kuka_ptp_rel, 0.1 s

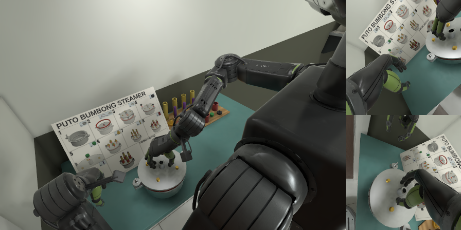R joints 85 2 -104 110 42 -66 73, 353 151 931, 5 -2 -100, 68 73 2, 42, tips 15 18 125, 24 75 126, 6 75 125, -10 40 66, -21 39 59. L joints 6 27 31 126 52 -108 -19, 370 367 971, 0 0 -100, -93 36 0, 36, tips 15 -21 124, 24 -72 125, 7 -72 125, -10 -40 66, -21 -39 60. Torso joints 461. Base. Camera 11 356 1470, 61 -49 -62, -66 -75 -6

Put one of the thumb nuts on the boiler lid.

R: PTP_REL {A1 0.59, A2 0.08, A3 0.68, A4 0.28, A5 0.89, A6 -0.38, A7 -0.31}
R: GRIP(43.7)
L: GRIP(35.6)
